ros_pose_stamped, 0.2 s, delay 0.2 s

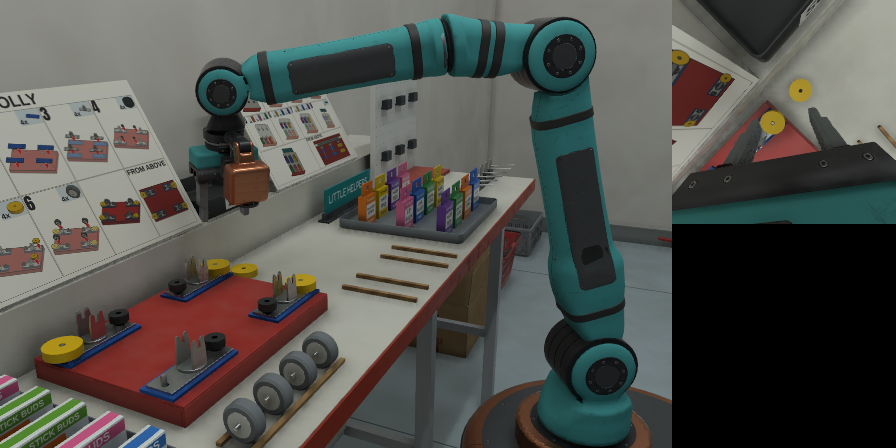R 683 315 140, 14 -9 -99, -56 -83 0, 66. Base. Camera 38 1196 447, 41 -86 -30, -90 -43 -2
pose: {position: {x: 0.6827, y: 0.3152, z: 0.1399}, orientation: {x: 0.953, y: -0.293, z: 0.080, w: 0.023}}
gripper: {position: 0.0664}
base: {forward: 0.0000, left: 0.0000, turn_left: 0.000}

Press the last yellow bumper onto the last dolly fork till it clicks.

pose: {position: {x: 0.6817, y: 0.2693, z: 0.0721}, orientation: {x: 0.966, y: -0.244, z: 0.080, w: 0.021}}
